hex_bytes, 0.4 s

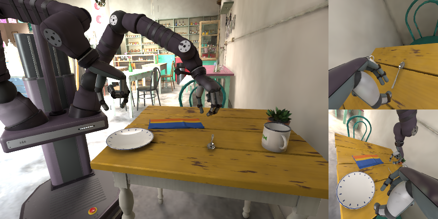R -170 163 554, 0 100 1, 89 0 45, 19, tips 15 17 139, 15 67 140, 6 35 80, -9 32 70, -22 32 63. L 165 241 686, 0 100 -1, -64 1 77, 23, tips 15 -22 139, 23 -60 140, 6 -60 140, -9 -32 70, -22 -32 62. Camera 343, -1 31 95, 100 3 0

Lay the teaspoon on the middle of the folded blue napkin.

5F75A07CC7FC804B81D4F80080080080080080080080080080080080080080080088872C8208067EF5B9C8A800800800800800800800800800800800800800800800
